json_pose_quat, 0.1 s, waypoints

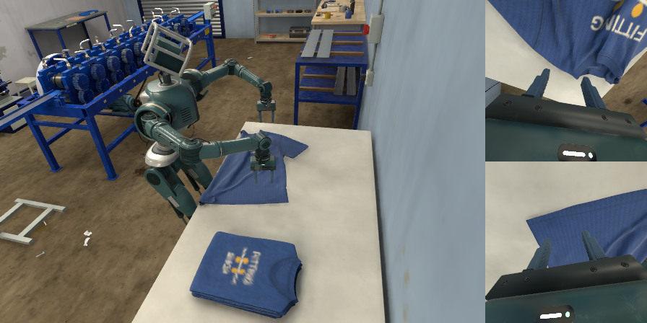R 543 -217 914, 0 0 -100, -97 -22 0, 59. L 434 352 910, 1 0 -100, -98 -21 -1, 61. Base. Camera 812 -1296 1817, -26 77 -58, 96 27 -7
{"right": {"position": [0.543, -0.217, 0.914], "rotation": [0.000, 0.782, -0.623, 0.000], "gripper": 0.059}, "left": {"position": [0.434, 0.352, 0.910], "rotation": [0.002, -0.777, 0.629, -0.004], "gripper": 0.061}, "base": [0.000, 0.000, 0.000]}

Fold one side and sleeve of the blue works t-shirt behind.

{"right": {"position": [0.543, -0.218, 0.897]}, "left": {"position": [0.437, 0.352, 0.893], "rotation": [0.002, -0.775, 0.631, -0.003]}}
